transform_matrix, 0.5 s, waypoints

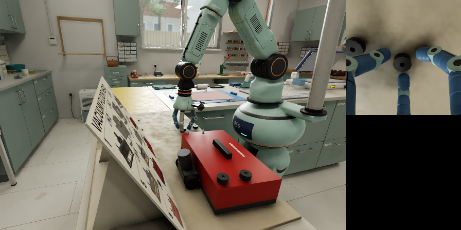R 403 -6 28, 0 0 -100, 100 -2 0, 40, tips 0 -28 147, 24 14 147, -24 15 147. Base. Camera 690 705 353, -30 -90 -33, -95 31 2
matrix: 0.020 1.000 -0.002 0.403 1.000 -0.020 0.000 -0.006 0.000 -0.002 -1.000 0.028; gripper: 0.040; thumb: 0.000 -0.028 0.147; index: 0.024 0.014 0.147; middle: -0.024 0.015 0.147
base: 0.000 0.000 0.000

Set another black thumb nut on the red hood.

matrix: 0.025 1.000 -0.005 0.404 1.000 -0.025 0.000 -0.006 0.000 -0.005 -1.000 0.026; gripper: 0.027; thumb: 0.000 -0.022 0.147; index: 0.019 0.011 0.147; middle: -0.019 0.011 0.147
